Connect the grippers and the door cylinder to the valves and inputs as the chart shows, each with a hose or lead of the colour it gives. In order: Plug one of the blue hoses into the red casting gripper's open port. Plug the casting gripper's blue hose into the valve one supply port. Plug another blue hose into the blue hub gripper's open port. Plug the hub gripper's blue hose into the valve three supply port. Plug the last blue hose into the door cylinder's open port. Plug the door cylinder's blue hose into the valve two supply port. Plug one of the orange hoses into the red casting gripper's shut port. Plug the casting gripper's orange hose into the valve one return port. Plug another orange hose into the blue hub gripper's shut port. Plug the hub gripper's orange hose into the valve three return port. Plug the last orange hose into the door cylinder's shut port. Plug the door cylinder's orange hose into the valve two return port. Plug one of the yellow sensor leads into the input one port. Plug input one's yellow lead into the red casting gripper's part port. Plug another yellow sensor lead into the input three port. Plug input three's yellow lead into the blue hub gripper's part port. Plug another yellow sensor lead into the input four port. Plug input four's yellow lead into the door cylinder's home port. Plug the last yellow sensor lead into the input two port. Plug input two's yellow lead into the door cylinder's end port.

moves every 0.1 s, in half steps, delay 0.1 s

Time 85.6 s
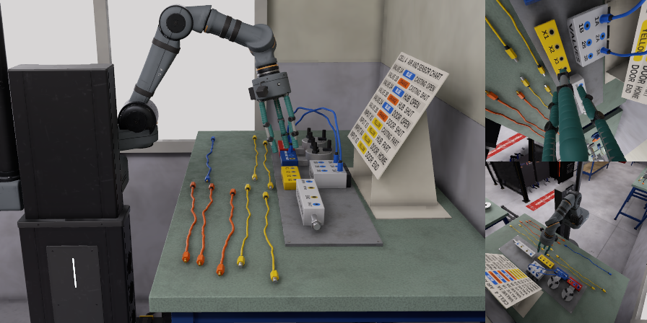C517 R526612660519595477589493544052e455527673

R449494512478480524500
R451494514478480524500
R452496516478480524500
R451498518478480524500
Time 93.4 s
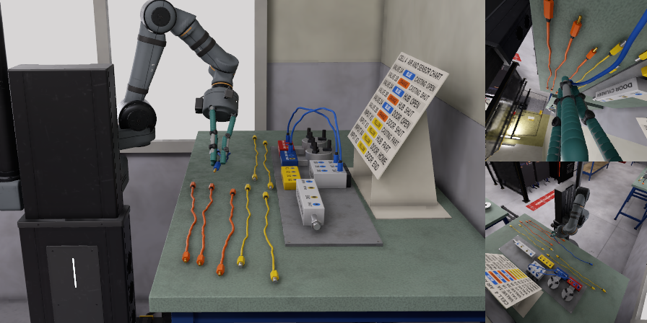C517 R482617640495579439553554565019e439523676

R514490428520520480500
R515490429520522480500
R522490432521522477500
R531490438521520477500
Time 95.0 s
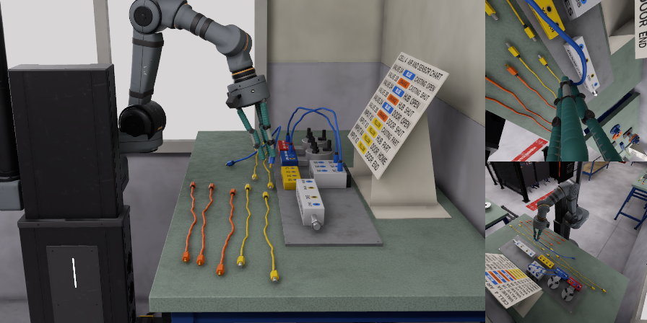C517 R518609632532594490594470519019e440522656

R557510527522520479500
R563516521520520480500
R567524513514512485500
R564530505506504491500
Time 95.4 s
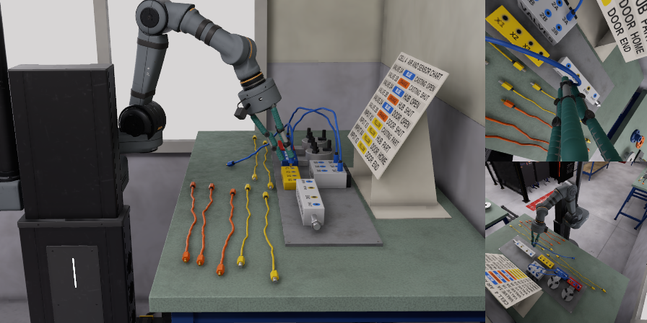C517 R532613636544590498590456501019e447523654

R551528502
R537522503
R518512501
hold
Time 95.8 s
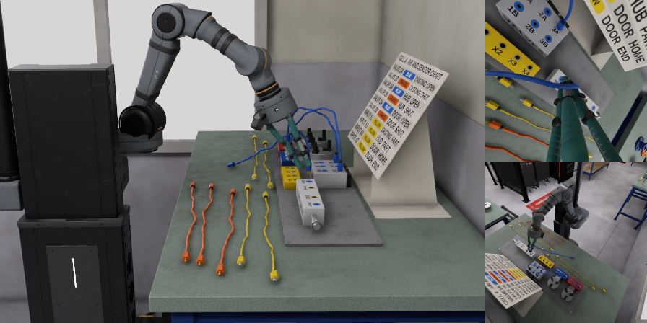C517 R540618636545589498589455500019e455526652

R498500501
hold
hold
R500500500
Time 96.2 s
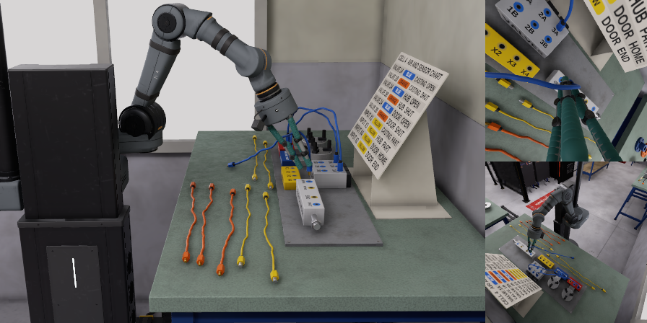C517 R540618636545589498589455500019e455526652

hold
hold
hold
hold
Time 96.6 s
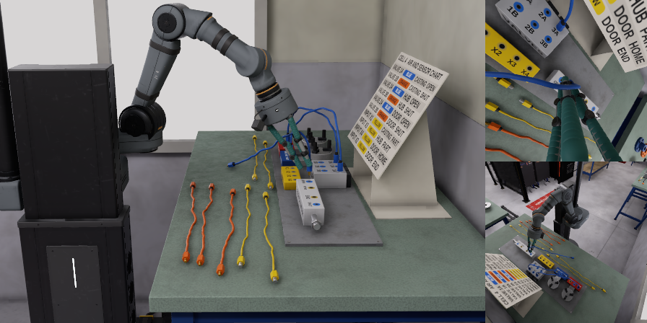C517 R540618636545589498589455500019e455526652

hold
hold
hold
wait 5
R501510502502500499500
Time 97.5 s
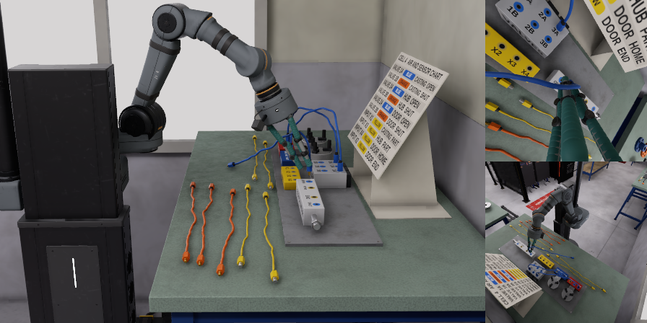C517 R540618636545589498589455500019e455526652

R500518500502500496500
R500520500
R500516500
R500516500
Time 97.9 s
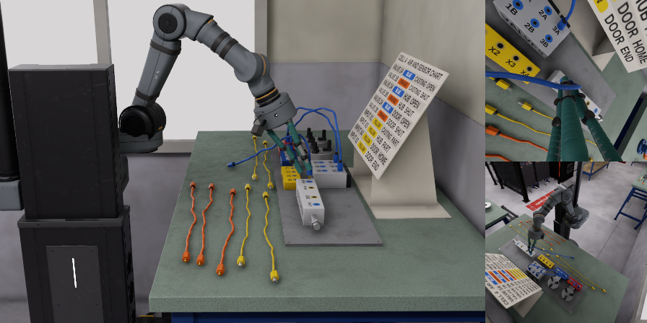C517 R540621636547588499588453500019e456526651

R500518500
R498512501
R498508501500500500500
hold
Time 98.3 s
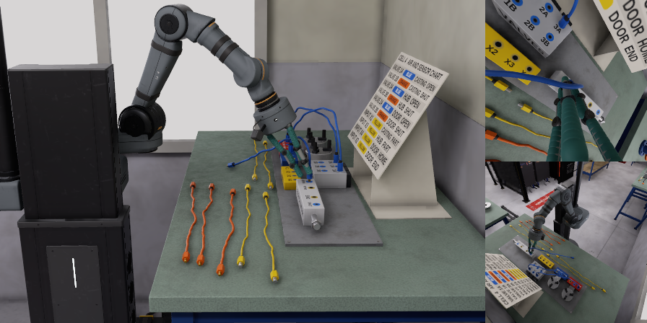C517 R540623636548588499588452500019e457526651

hold
hold
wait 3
R500518503
R500528503
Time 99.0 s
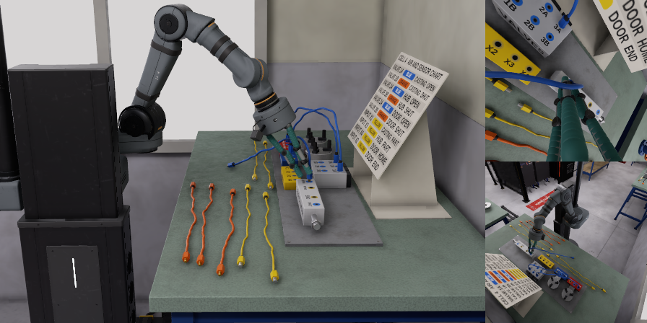C517 R540623636548588498588452500019e457526651

R497530502
R497532502
R498526501
hold
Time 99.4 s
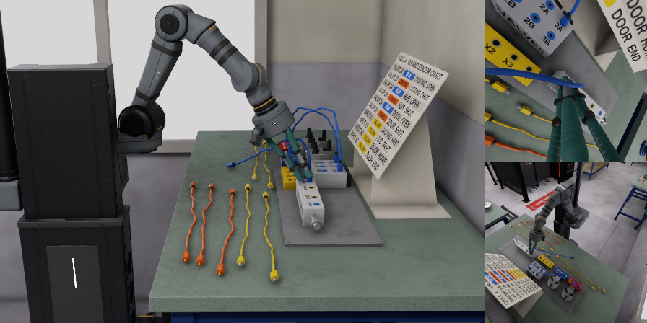C517 R540626636550587498587450500019e457527650

hold
hold
R500514503
R500504503
R500498503
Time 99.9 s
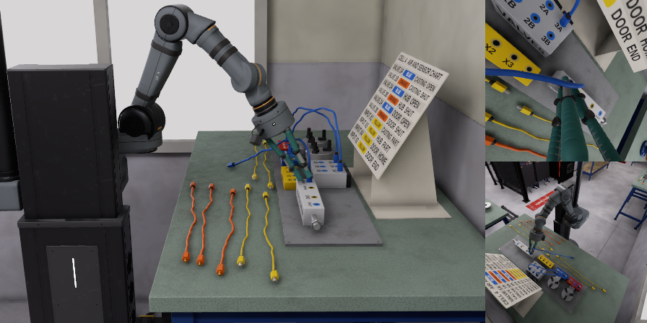C517 R540625636549587498587451500019e457527651

R500496503
hold
hold
hold
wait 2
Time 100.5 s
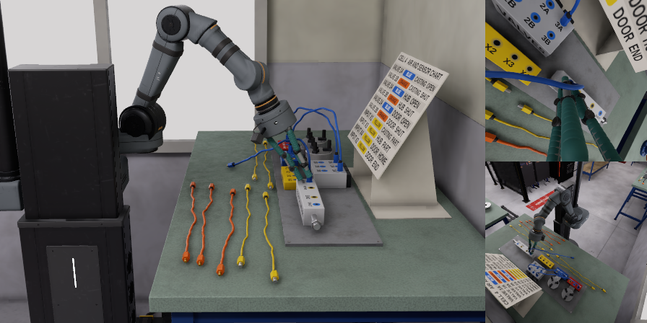C517 R540625636547588498588453500019e458527651

R500498503
R500500503500500500510
hold
hold
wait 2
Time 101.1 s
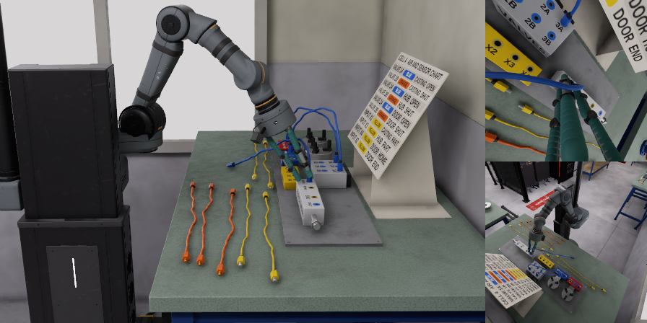C517 R540625637547588498588453500029e458527651

hold
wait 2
R479490498
R454478502
R434466511504504505500
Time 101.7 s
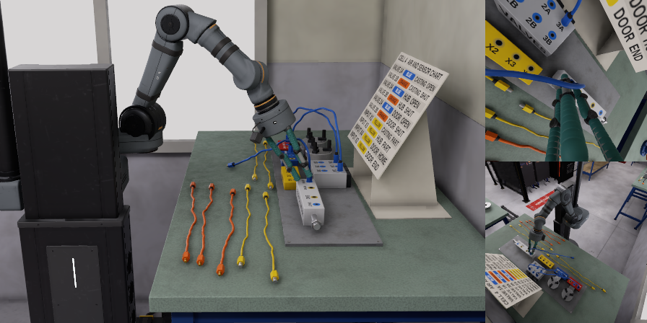C517 R537624637547588498588453500029e453525652

R422460522507510512500
R430464534510516520500
R444470541513522525523
R454476546513524528500
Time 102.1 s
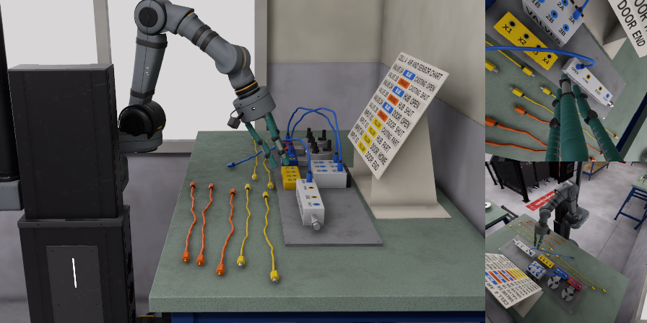C517 R522616643538592500592462489029e441522658

R459480552514524529500
R462484560514524529500
R466488562515522527500
R470490564515522527500
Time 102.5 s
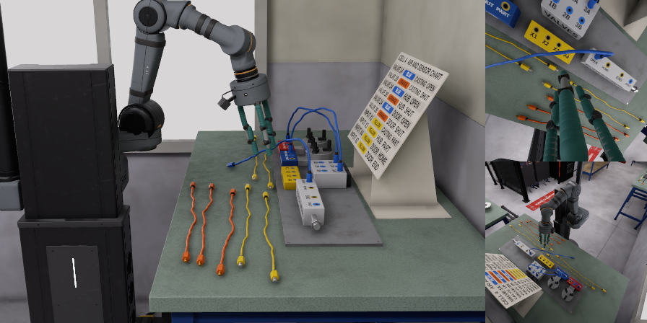C517 R513611655519598505594483469052e443523662

R471494566516522528500
R474496566516522528500
R477498567515522527500
R477500567515522527500
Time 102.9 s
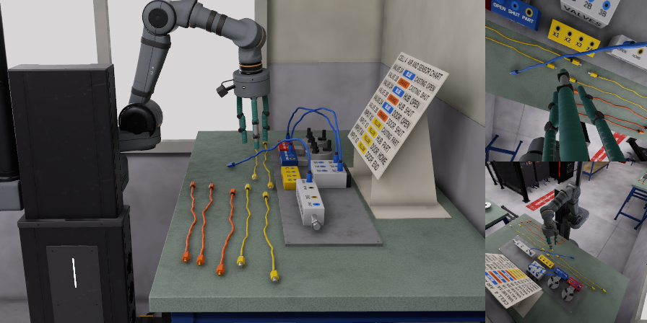C517 R507610667503599513589503455052e447524663

R477502567515522527500
R479508565515522527500
R479514565516522525500
R479522563516522525500
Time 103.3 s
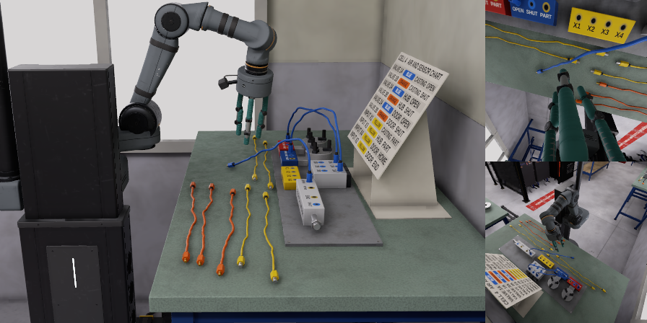C517 R502611684484595525575528440052e456527666

R480530557516522525500
R481538551515524524500
R482546546513522525500
R482552540511518519500
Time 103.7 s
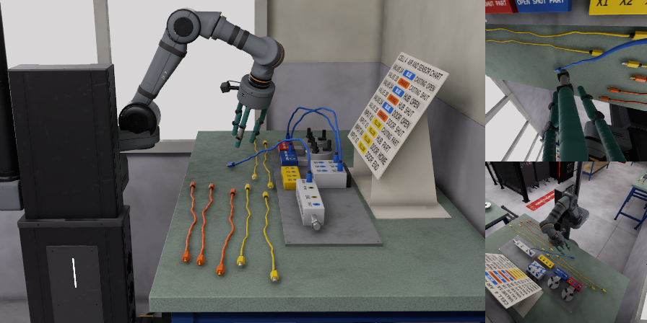C517 R497618696472588539556548433052e464531668

R485556533509512513500
R488548524505506506500
R492536516
R496518508
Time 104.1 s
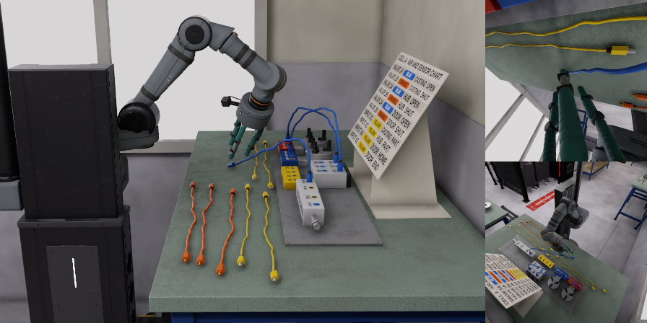C517 R494628702467582546546557432052e469535669

hold
hold
R500500500
hold
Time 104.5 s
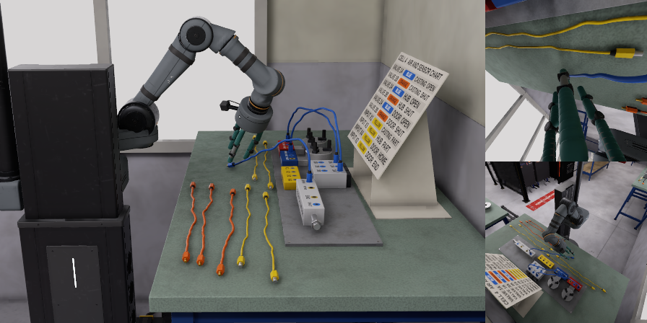C517 R494630703468583546546556432052e469535670

hold
hold
R495508506506498505476
R488516511514494509500
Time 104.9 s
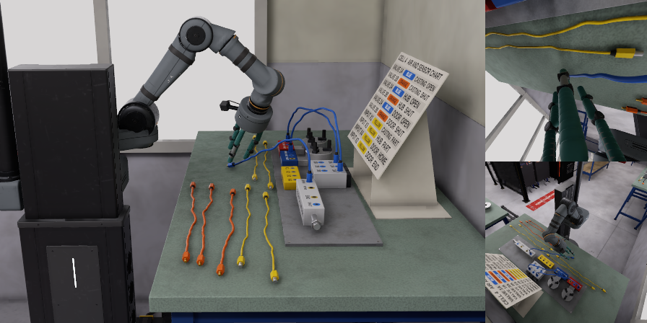C517 R493631704466581547546558433051e470536669

R488520514515492511500
R488520514514492509500
R492526513509494506500
R498532511
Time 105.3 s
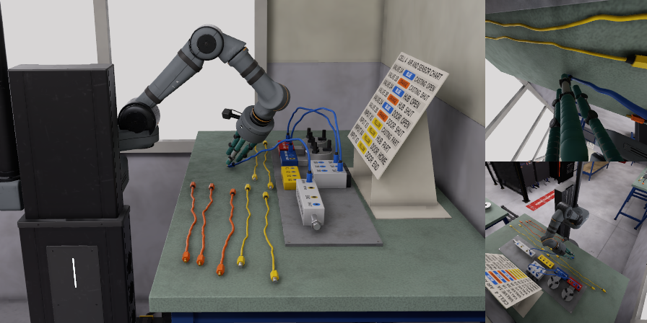C517 R490636707458574553545568442028e477542668

R502526509
R502516506500502500500
R501508502
hold
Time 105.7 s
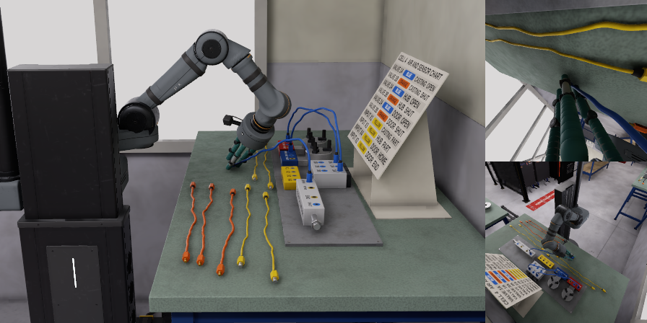C517 R491639708458573554545568442028e479544669

hold
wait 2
R500498500
R500490497500502500472
R500490497
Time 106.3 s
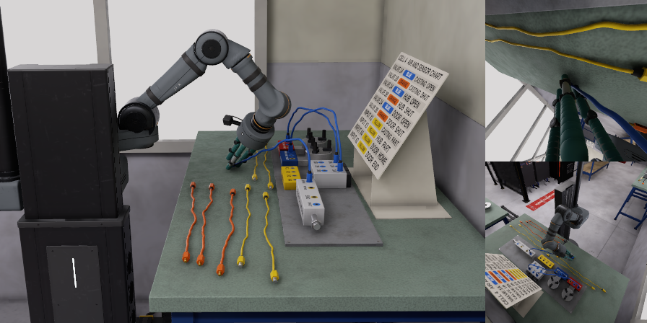C517 R491639708458573553545568442028e479544669

hold
hold
hold
hold
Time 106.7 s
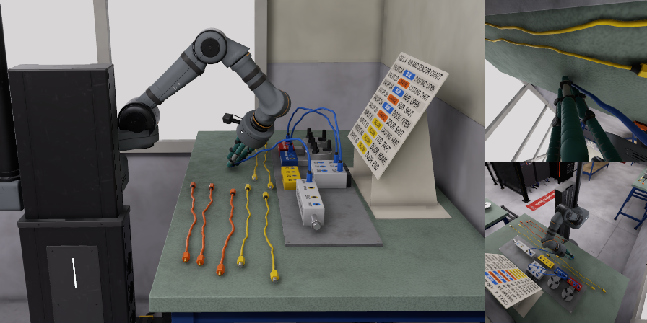C517 R491638708458573554544568442019e478543668

hold
hold
hold
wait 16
R502480499
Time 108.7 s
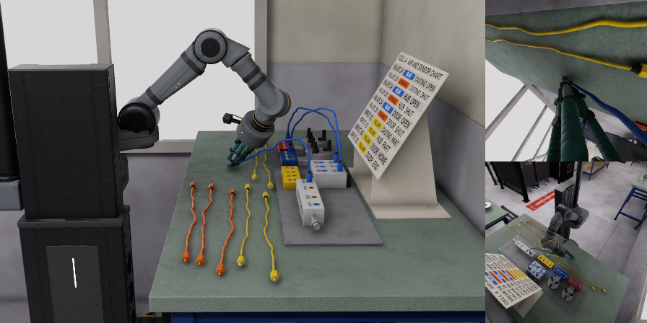C517 R491638708458573554544568442019e478543668

R505458494499498498500
R517438483495494494500
R529430471493490488500
R537438466491486482500
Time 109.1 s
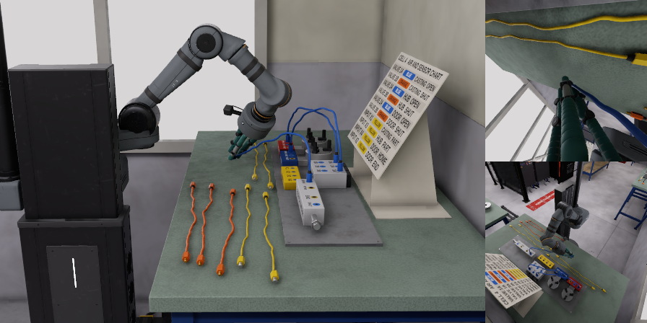C517 R493630706459575552547566441019e475539668

R539454462488482477500
R542466459487480475500
R545472460485480473500
R547476456485480473500
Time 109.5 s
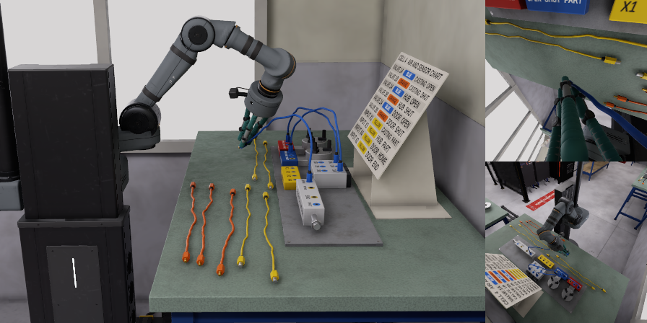C517 R502618696469587538567549444019e469534667

R546480454485480473500
R545482457485480473500
R545484457485480473500
R545486457485480473500
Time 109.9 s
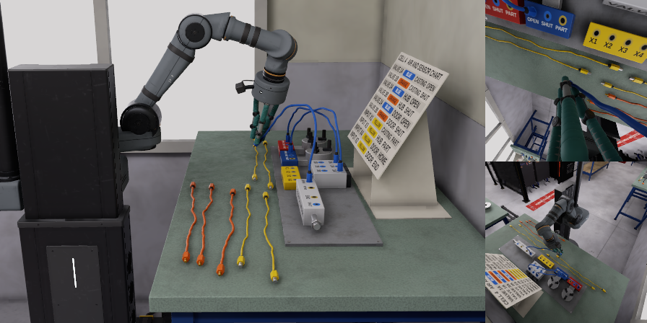C517 R513613687482595524583528451019e467532666

R545488457484480472500
R548488457484480472500
R549490462485482473500
R554494465485482473500
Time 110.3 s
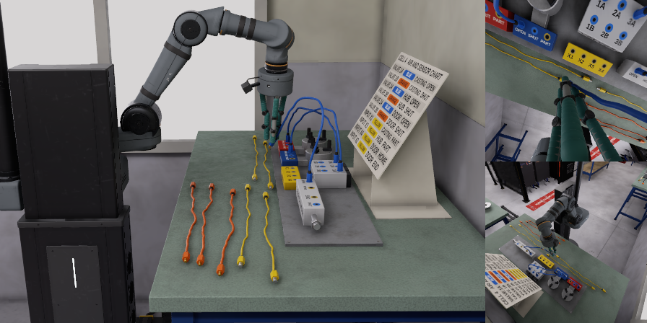C517 R523611677499599512593505464019e464531666

R555496470484480472500
R557500476484480472500
R559502482484480472500
R563506488486480471500
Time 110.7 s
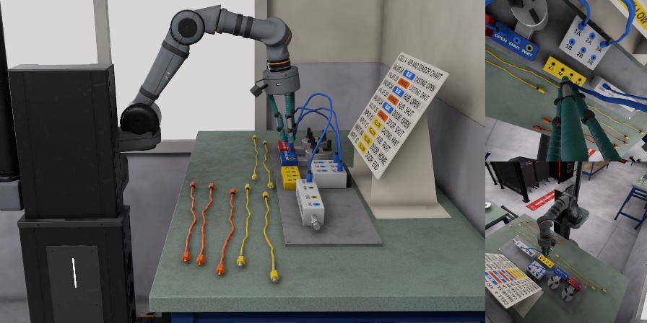C517 R535610671518598502596482479019e463530667

R564510495487482472500
R568514502485482473500
R572518504487482475500
R572520504493488483500
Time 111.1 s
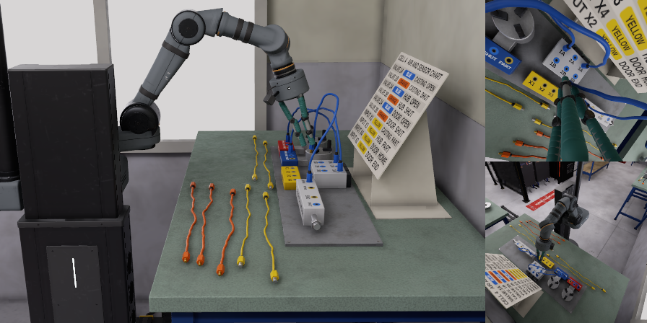C517 R548612670535593496593464494019e464531669

R567520500498496491500
R554518500
R537516500
R518510501
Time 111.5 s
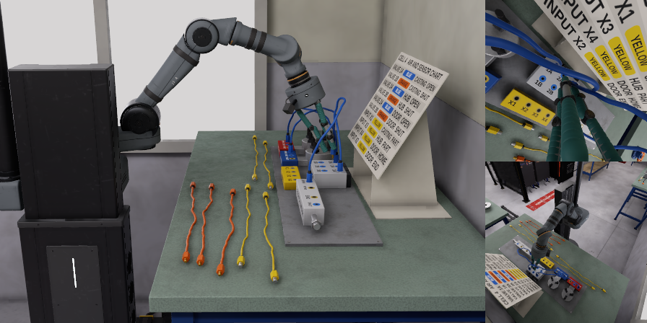C517 R563617670542590495591458500019e475538669

R506504501
hold
hold
hold
hold
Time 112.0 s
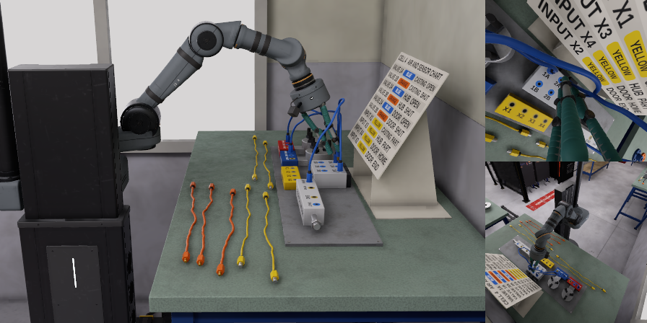C517 R565618670543590495590457500019e475539669

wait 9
R500508500
R499516498500500497500
R499520498
R498516501
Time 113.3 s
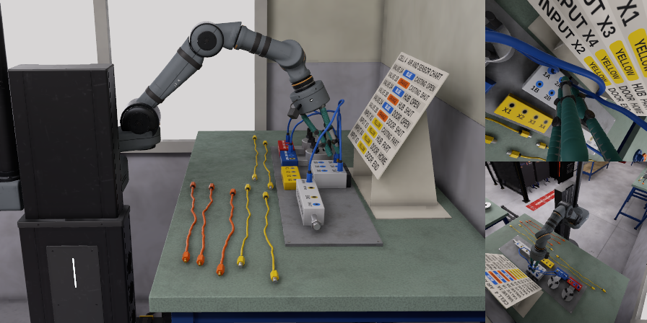C517 R565620670544590496590456500019e475539669

R500516500
R502518499
hold
hold
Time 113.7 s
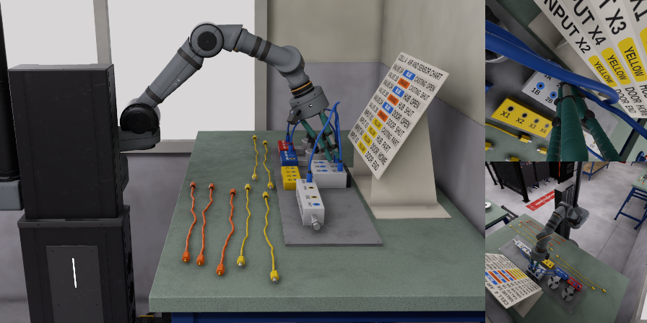C517 R565623670545589496590455500019e475539669

hold
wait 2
R499506498
hold
R499514498
